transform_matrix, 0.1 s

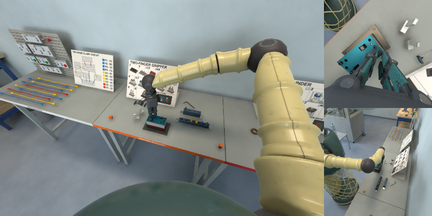R 692 -6 99, 0 0 -100, 97 23 0, 14. Base. Head -6 45. Camera 131 -9 705, 70 -7 -71, -11 -99 0
matrix: -0.229 0.973 0.003 0.692 0.973 0.229 -0.004 -0.006 -0.005 0.002 -1.000 0.099; gripper: 0.014
base: 0.000 0.000 0.000
head: -0.106 0.790

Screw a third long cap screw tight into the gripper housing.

matrix: -0.204 0.979 0.003 0.691 0.979 0.204 -0.004 -0.007 -0.004 0.002 -1.000 0.098; gripper: 0.023
